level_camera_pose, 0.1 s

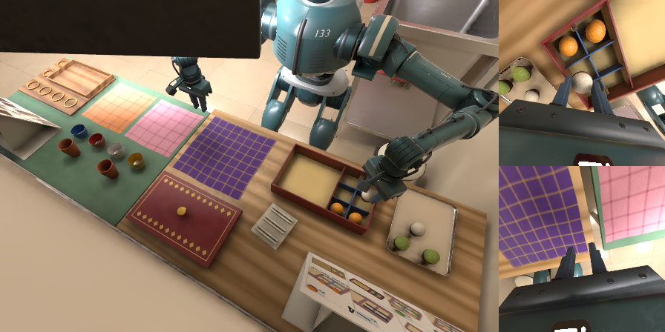R -214 664 683, 0 100 0, -86 0 51, 26. L 324 687 326, 0 100 1, -30 -1 95, 37. Base. Camera 785, -4 85 53, 100 5 0
R446666421500600500414500551026 L581672331500600501470499595037 B500500500

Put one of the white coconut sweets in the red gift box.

L581673332500600501470499595033
